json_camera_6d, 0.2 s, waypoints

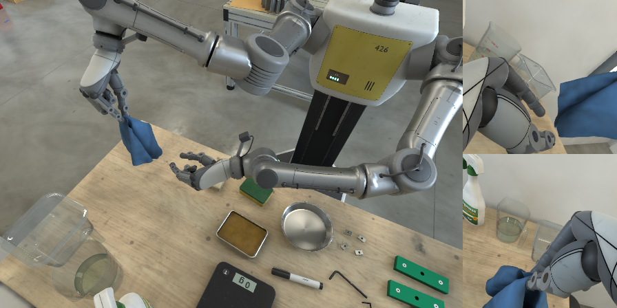R -267 -93 624, 18 68 71, -61 65 -46, 0, tips 17 43 136, 18 56 136, 7 49 67, -11 46 60. L -144 20 712, -81 -33 48, 56 -66 50, 12, tips 15 -30 135, 16 -70 136, 7 -47 80, -11 -43 71. Camera 759, 1 -60 -80
{"right": {"position": [-0.267, -0.093, 0.624], "rotation": [0.775, 0.348, -0.528, -0.607, 0.646, -0.464], "gripper": 0.000, "thumb": [0.017, 0.043, 0.136], "index": [0.018, 0.056, 0.136], "middle": [0.007, 0.049, 0.067], "ring": [-0.011, 0.046, 0.060]}, "left": {"position": [-0.144, 0.020, 0.712], "rotation": [-0.158, -0.676, -0.720, 0.562, -0.661, 0.497], "gripper": 0.012, "thumb": [0.015, -0.030, 0.135], "index": [0.016, -0.070, 0.136], "middle": [0.007, -0.047, 0.080], "ring": [-0.011, -0.043, 0.071]}}

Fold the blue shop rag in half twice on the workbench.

{"right": {"position": [-0.265, -0.099, 0.629], "rotation": [0.671, 0.438, -0.599, -0.721, 0.575, -0.387], "gripper": 0.000, "thumb": [0.022, 0.081, 0.117], "index": [0.025, 0.021, 0.117], "middle": [0.007, 0.048, 0.068], "ring": [-0.011, 0.046, 0.060]}, "left": {"position": [-0.145, 0.020, 0.713], "rotation": [-0.158, -0.676, -0.720, 0.563, -0.661, 0.497], "gripper": 0.012, "thumb": [0.015, -0.030, 0.134], "index": [0.016, -0.071, 0.136], "middle": [0.007, -0.047, 0.080], "ring": [-0.011, -0.044, 0.071]}}
